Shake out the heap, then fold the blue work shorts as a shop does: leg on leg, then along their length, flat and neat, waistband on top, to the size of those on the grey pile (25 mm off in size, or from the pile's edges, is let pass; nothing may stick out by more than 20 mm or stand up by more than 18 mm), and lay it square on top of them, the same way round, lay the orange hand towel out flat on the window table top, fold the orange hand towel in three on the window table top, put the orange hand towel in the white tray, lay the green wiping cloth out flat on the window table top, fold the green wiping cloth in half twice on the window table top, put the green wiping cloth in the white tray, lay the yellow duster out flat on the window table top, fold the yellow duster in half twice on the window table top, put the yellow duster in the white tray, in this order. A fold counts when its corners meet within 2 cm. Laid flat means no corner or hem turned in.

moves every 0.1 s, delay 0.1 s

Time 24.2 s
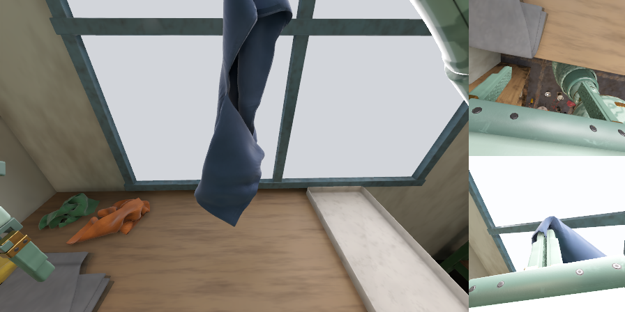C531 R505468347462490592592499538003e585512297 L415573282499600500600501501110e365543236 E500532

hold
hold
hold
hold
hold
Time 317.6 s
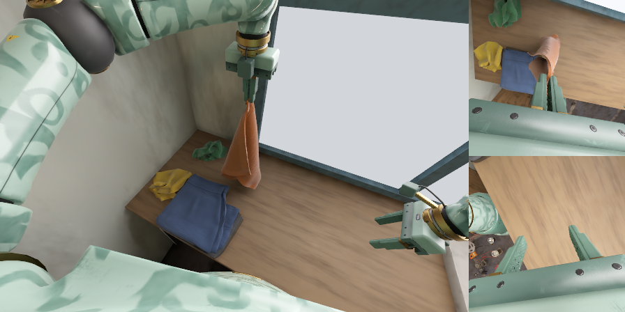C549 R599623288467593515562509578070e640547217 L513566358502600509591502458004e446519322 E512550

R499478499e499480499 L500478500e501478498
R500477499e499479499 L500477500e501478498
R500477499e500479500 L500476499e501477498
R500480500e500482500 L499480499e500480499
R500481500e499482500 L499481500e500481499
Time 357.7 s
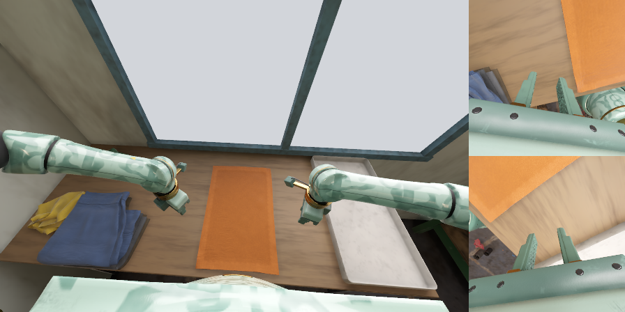C549 R561644307499600501538500592034e621566275 L454644313499600501584501445034e396548297 E503550

Re505511503 Le495508501
Re504511504 Le495509501
Re504511504 Le495509501
Re504511504 Le495509501
Re504511504 Le495509501
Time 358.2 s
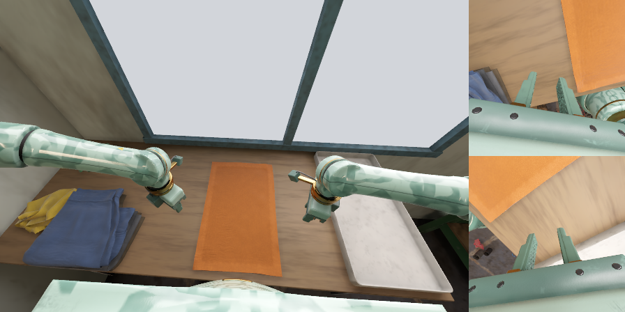C549 R561633305498600501538500592034e623561274 L454633310499600501584501445034e392542295 E503550

Re504512504 Le496509501
Re504512505 Le496509501
Re504512505 Le496510501
Re504512505 Le496511501
R500501499e503511506 Le496511501
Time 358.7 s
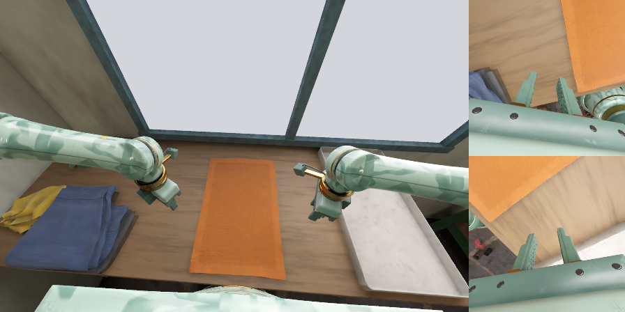C549 R561621302498600501538500592034e626555273 L454621307499600501584501445034e390535292 E503550

Re503510506 Le497510501
R500500500e502509505 Le497508501
Re501508504 Le498507501
Re501507504 Le499506501
Re501507504 Le499506501
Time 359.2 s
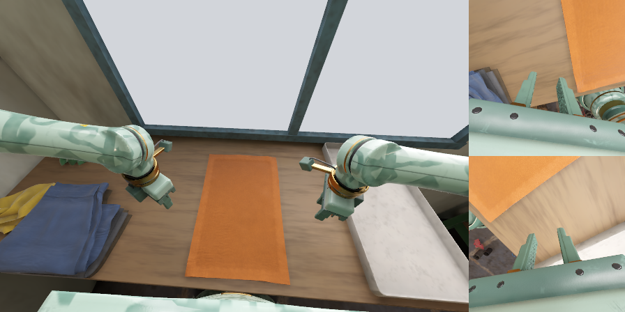C549 R561612299499600501538500592034e627550272 L453611304499600501584501445034e387530289 E503550

R500501499 L500501500
Re501505503 Le499505501
hold
Re500505503 Le499505501
L500500500
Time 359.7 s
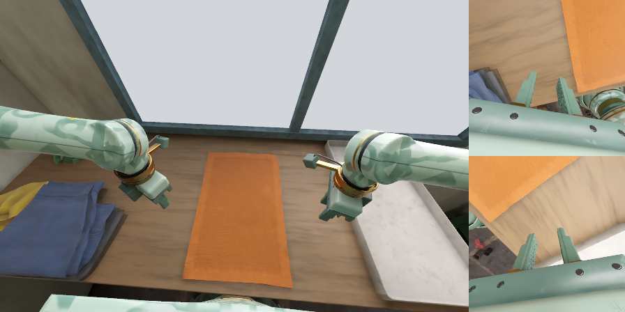C549 R561606296499600500538500592034e628548271 L453606302499600501584501445034e386527287 E503550

R500501499
hold
R500501500
hold
hold
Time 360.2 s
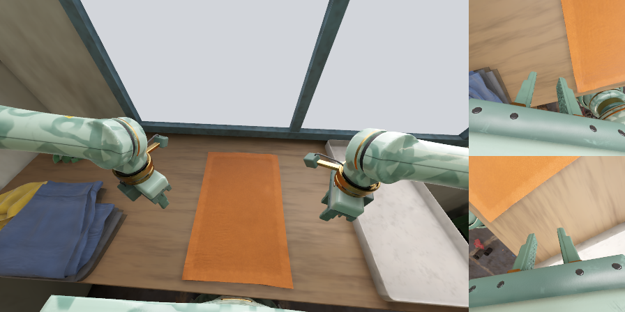C549 R561606296499600500538500592034e628547271 L453605301499600501584501445034e386527287 E503550

hold
R498499505500499500504 L503499505501503500504
R496497512501498500500 L507498511501507501500
R494496521501496499500 L510495520501511501500
R493496526502495499500 L512493526502514501500
R491494529502495500500 L512493529502515501500
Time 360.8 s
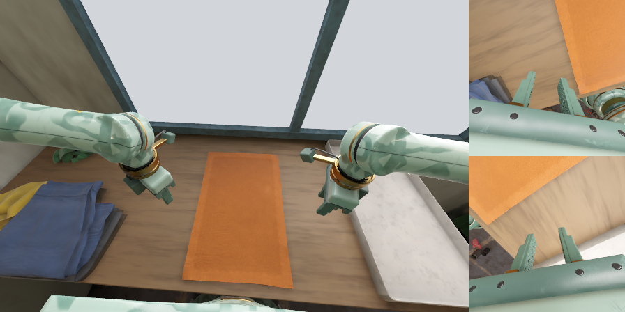C549 R559605301499600501535499593038e626547275 L456604306498600502578502438038e389526290 E503550

R490493529502495500500 L513494528502515501500
R490493529503495499503 L514494527503516500503
R491494528503495499500 L514493526503516500500
R490493528503495500500 L512493526502515501496
R490492528502495500496 L512493527502515501500
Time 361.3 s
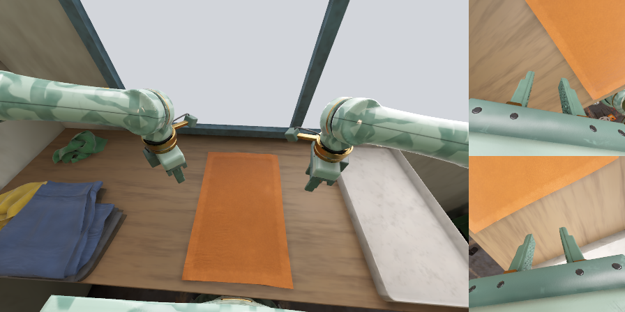C549 R554602317500600505526496596041e618547283 L463601321498600506557506418041e397526296 E503550

R489492528502495500500 L512493528503516501500
R489493528503495500500 L512492528503516501500
R490493528503495499500 L513492527503515501500
R492493528503495499500 L514492527503515501500
R493493528503495500500 L513494528503516501505
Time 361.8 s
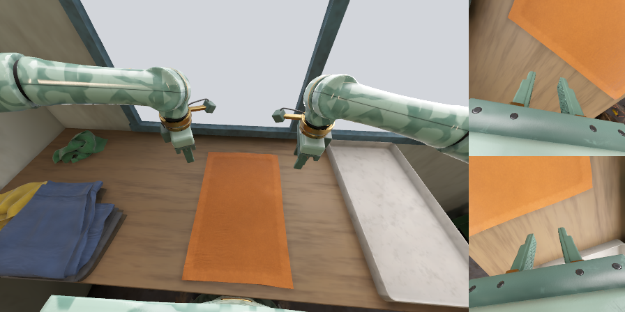C549 R549598332500600508517492598037e609546291 L469597336498599510531510406037e406526302 E503550

R493492527503495500505 L513495529503516500500
R493492528503494499500 L513495529502515500500
R493493527503495499500 L512495527502515501500
R494495522502496500497 L510496521502512501500
R496497515502497500500 L507497514502508500500
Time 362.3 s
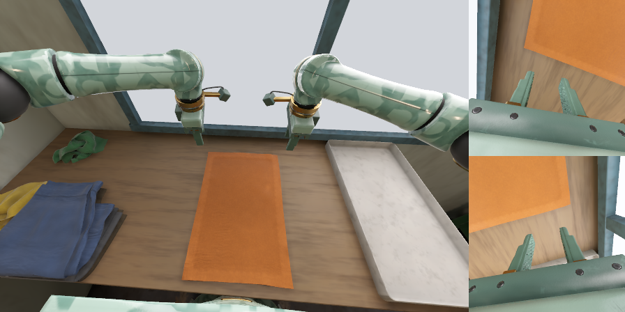C549 R545594347500599512507488599042e600545297 L476594352500599513502513401042e416529306 E503550

R498498507 L504498506502504500500
R499499501 L501499501501501500503
L500499500501500500500
L500499500501500500495
hold
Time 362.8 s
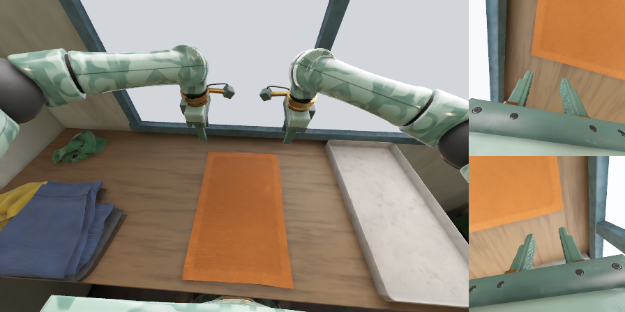C549 R543594352500599514505486599039e598545298 L478594356501599515495515401045e418530307 E503550

hold
R500500500 L499500499
R499505501e499506502 L499505498e498508501
R499513501499500500500e500512504 L500513499499500500500e497520503
R500521501e502517505 L500522500e497529505
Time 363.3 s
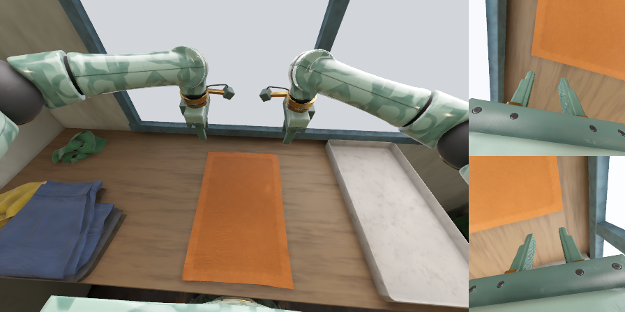C549 R543594352500599514505486599039e597545298 L478594355501599516495516401040e418530307 E503550

R500526501e504520505 L500527501e496531506
R500526500e505521505 L500526499e496530506
R500522499e505519505 L500521499e496527506
R500519500e505517505 L500519499e496524506
R500519499e505518506 L500519499e496523506
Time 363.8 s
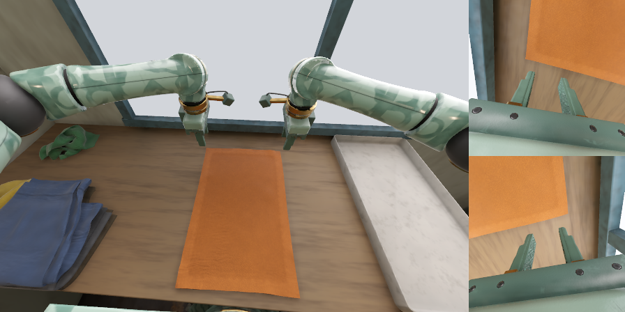C549 R543596347500599513505487599039e599544296 L477596350501599515495515401040e416535305 E503550

R500519499e505518506 L500520499e496524506
R500516499e505515506 L500516500e496521506
R500508499e505508505 L500508499e496515505
R501501499501500500500
L500498499501500500500
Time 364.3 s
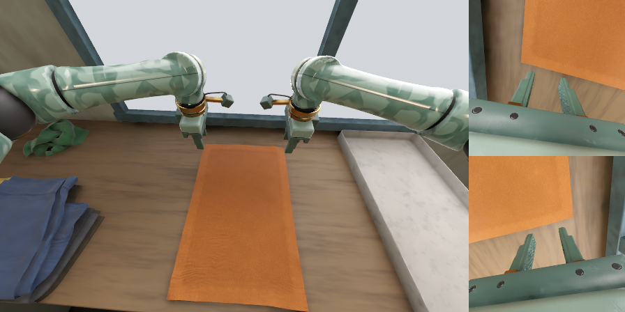C549 R543593341500599513505487599039e601541294 L477593345501599515495515401040e413535303 E503550

R500499499500500500500
hold
hold
R500503504499500500500 L500504504499500500500
R500506508498500500500 L500507508498500500500
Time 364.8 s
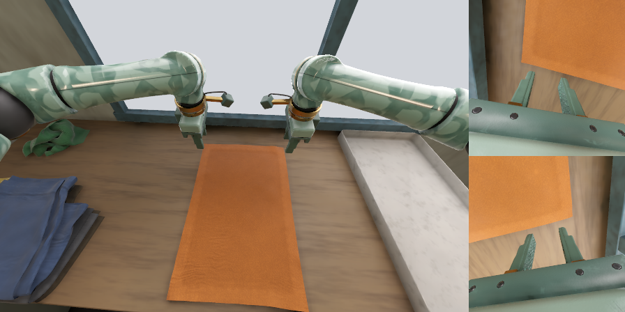C549 R543593342500599513505487599039e602541294 L477593345501599516495516401040e413535303 E503550

R500511515497500501500 L501512516496500500500
R500514521496500501500 L502516522495500500500
R501516524495500501500 L501517525495500501500
R501516525496500500500 L500516523496500501500
R501513519497500500500 L500512518497500500500
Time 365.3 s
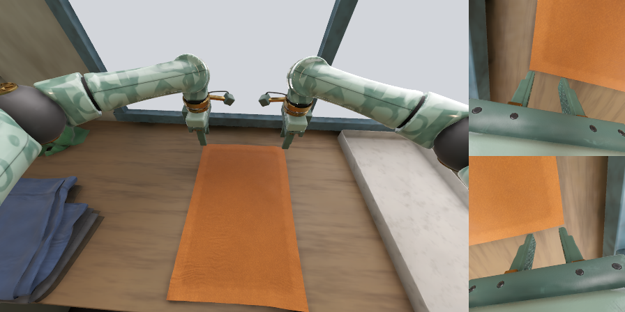C549 R543600352499600505505495600039e594545297 L477600356500600507494507400040e421540306 E503550

R501508512 L501508512498500500500
R500503506500500500500 L501503506
hold
L500500499
L500500499
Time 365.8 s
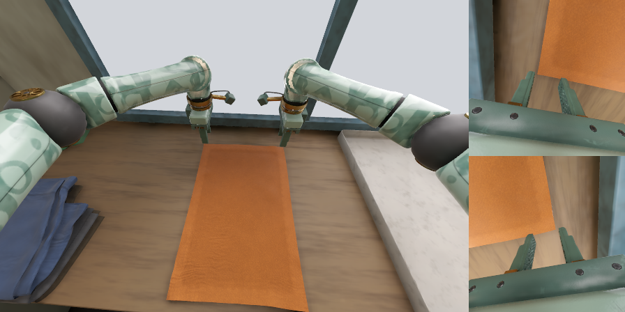C549 R543603357499600503505497600039e588547299 L478603360500600504494504400040e427543307 E503550

hold
R500503500 L500502500
R500506500 L500506500499500500500
R499510499499500500500 L500511501
R499513499 L500514501499500500500
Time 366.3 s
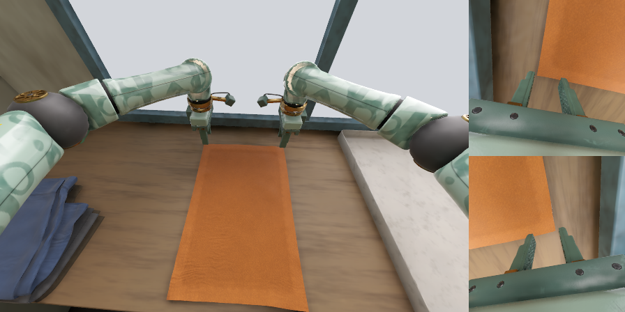C549 R543605357499600503505497600039e588548299 L478606360500600504494504400040e427544307 E503550

R499515499499500500500 L500516500
R499516499499500500500 L500517500499500500500
R498515498499500501500 L500516501
R498514499499500500500 L500515501499500500500
R499512499499500500500 L500512500
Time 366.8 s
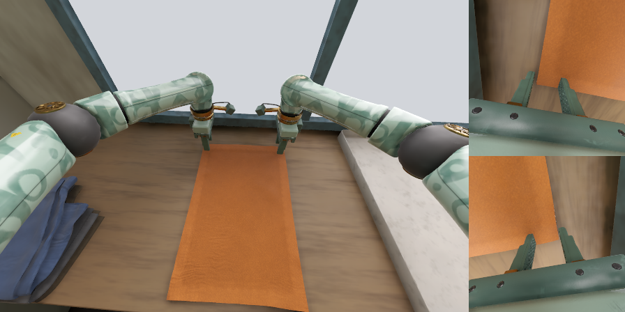C549 R543613357498600500505500600039e586552299 L478614361500600502494502400040e430549307 E503550

R498508500 L500508500
L500503500500500500500
hold
hold
L500501499
R500501499 L500502499
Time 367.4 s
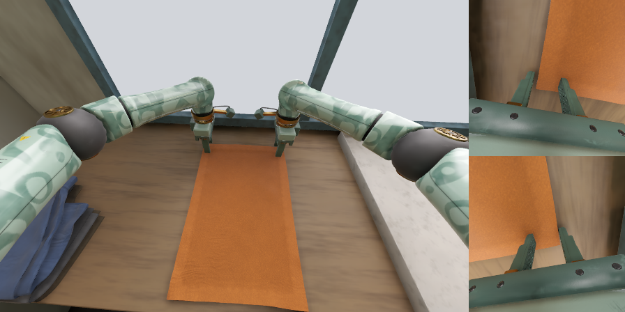C549 R542616357498600500505500600039e584554299 L478617361500600501494501400040e432551307 E503550

R500502500
R500503500
L500502500
hold
L500503500
R500503500
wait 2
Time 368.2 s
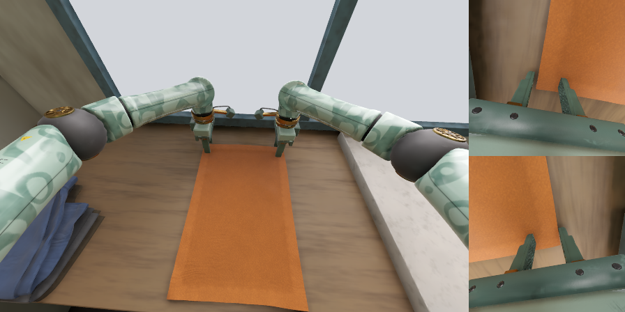C549 R542617357498600500505500600039e584555299 L478617361500600501494501400040e432551307 E503550

L500502500
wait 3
R500502500500500500492 L500503500500499500494
hold
R500503500 L500502500500500500497
hold
R500503500500500500494 L500502500501500500494
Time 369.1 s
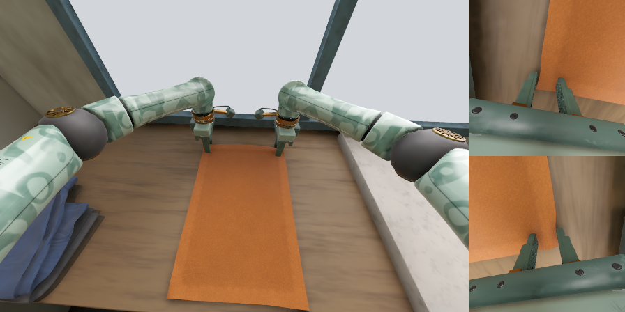C549 R542617357498600500505501600032e584555299 L478617361500600500495500400032e432551307 E503550

L500503500
hold
hold
R501503500500500500493 L500502501500500500493
hold
L499503501
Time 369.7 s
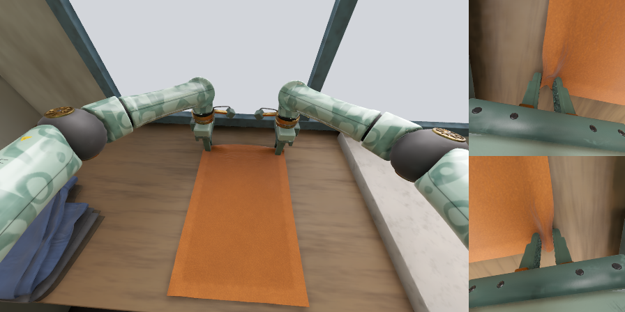C549 R542617357498600499504501600020e584555299 L478617361500600500494500400020e432551307 E503550

hold
R501503500500500500494 L499503500501500500493
hold
hold
hold
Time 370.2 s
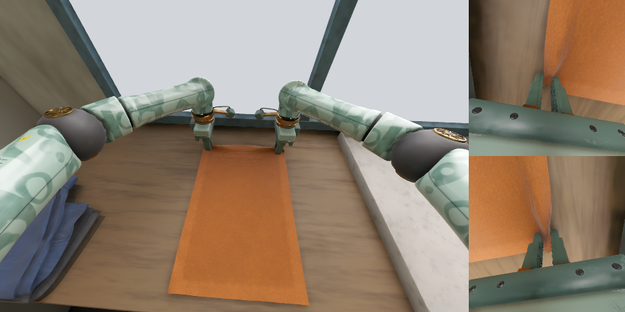C549 R542617357498600499504501600014e584555299 L478617361500600501494501400014e432551307 E503550

R500503501500500499494 L500502501500499500495
hold
L499503501
R501503500
R501503500500500500497 L499503500500500500497
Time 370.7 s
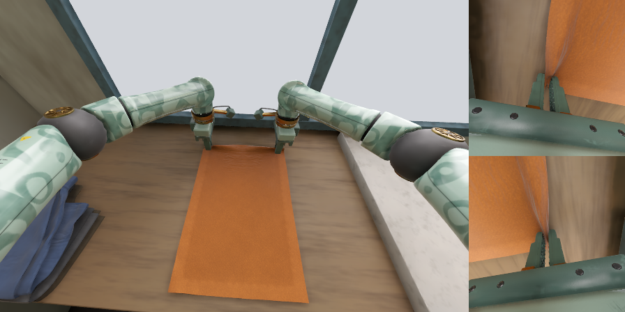C549 R542617357499600499504501600008e584555300 L478617361501600501495501400010e432551307 E503550

L499503500500500500497
hold
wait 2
R500503500500501500490
hold
hold
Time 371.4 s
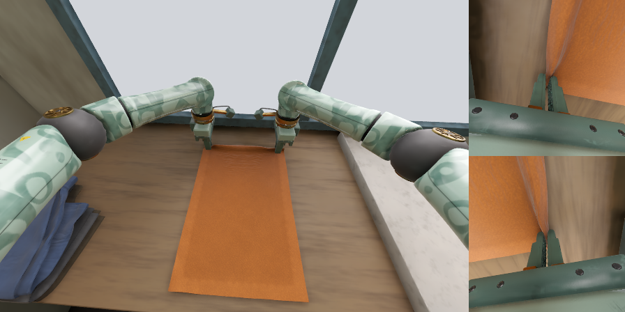C549 R542617357498600499505501600005e584555299 L478617361501600501495501400006e432551307 E503550

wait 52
R500500499 L499499499
R500497498 L499496498
R501491497 L499490496501500501490
R501485495 L499484494
R500482494 L499481494
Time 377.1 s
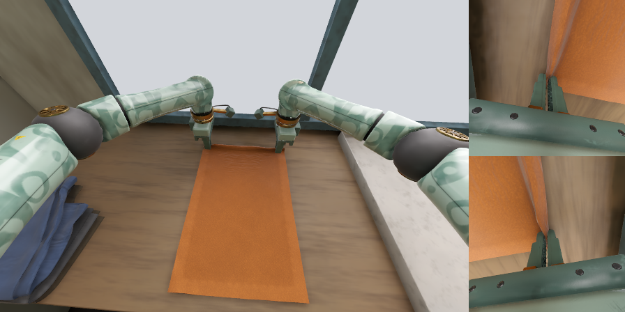C549 R542615356499600499505501600005e585554299 L478615360500600501495501400004e430550307 E503550

R499483494 L499483495
R499487495500500500500 L499487496
R500491497 L499491497
R500495498 L500495498
hold
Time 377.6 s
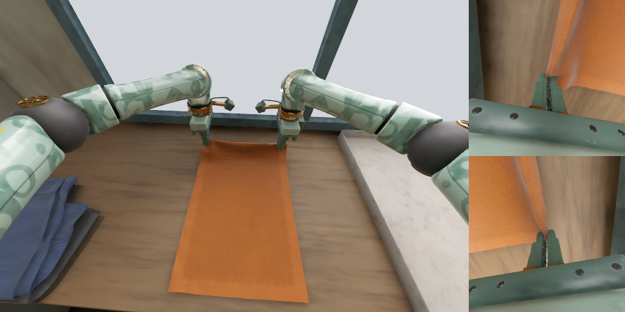C549 R542608354499600500505500600005e588550299 L477608358500600502495502400004e427546307 E503550

hold
R500495496 L499495495
R500490491 L499490490
R500483485 L500483484
R500478480 L500479480
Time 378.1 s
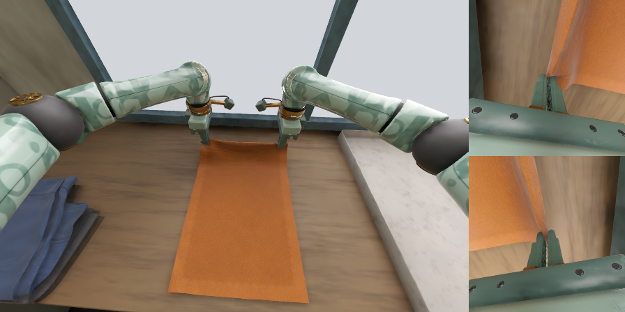C549 R542605352498600500505500600005e590549298 L477605356500600502495502400004e425544307 E503550

R499477478500500500500 L499478478
R498479477 L498480477500500500500
R498483475501500500500 L498483473501500500500
R498487473502500500500 L498486470502500500500
R498488470502500500500 L499488469502500500500
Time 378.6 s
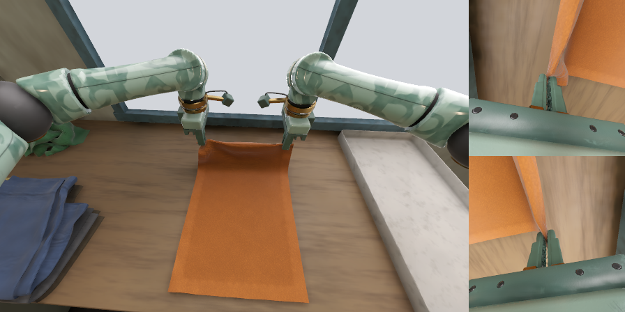C549 R541595340498600502505498600005e598542296 L477595344500600503495503400004e416537304 E503550

R498488471 L499490470501500500500
R499490476501500500500 L499492476501500500500
R499494482 L499494484
R499497490 L500496492
R500499497500500499500
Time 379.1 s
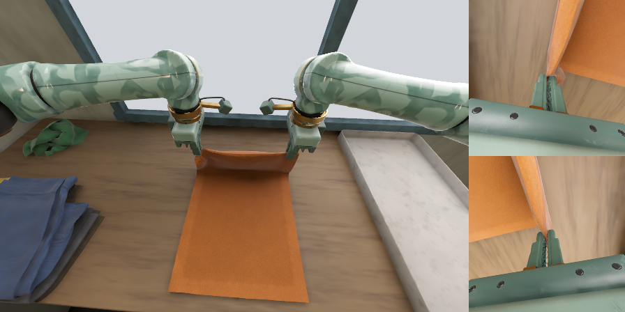C549 R541590327498600505505495600005e605538292 L476590331500600507495507400004e409533302 E503550

hold
hold
L500499499
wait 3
L500500499
R499500499
Re500499498 L500500500e501497499
Re500498497 L500500500e501496497
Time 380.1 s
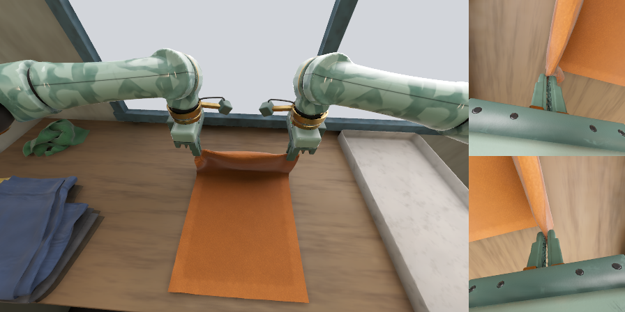C549 R541590327499600505505495600005e604537292 L476590330500600506495506400004e409533302 E503550

R500500499e499497496 Le501496497
Re499497496 L500501499e501497497
Re499496495 Le502496496
R500500500e498495494 Le502495495
Re498494494 Le502494495
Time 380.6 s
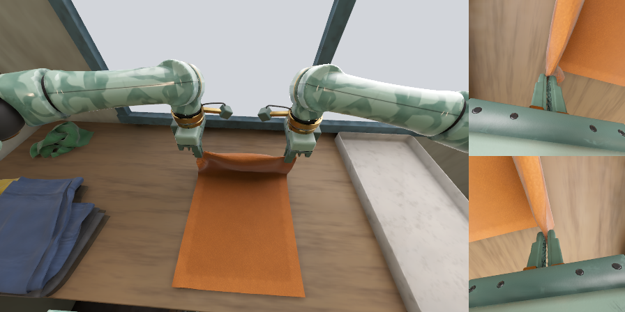C549 R541595329499600505505495600005e604541293 L476596333500600506495506400004e410536303 E503550

Re498494494 Le502493495
Re498493493 Le502493494
Re497492492 Le503492493
Re496492492 Le504492493
Re496492492 Le504492493
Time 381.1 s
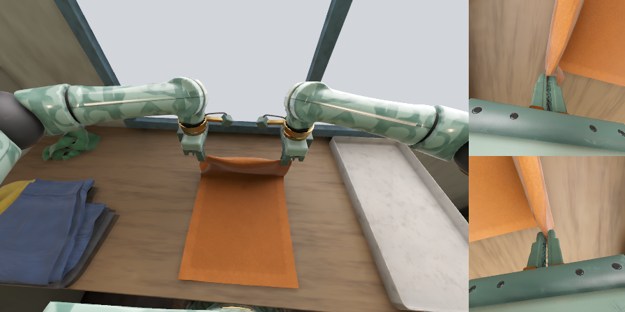C549 R541605334499600505505496600005e602548295 L476606338500600506495506400004e412542304 E503550

Re496491493 Le504491493
Re496491493 Le504491494
Re496491493 L500500499e504492494
Re496491493 Le504491494
Re496491493 Le504491494
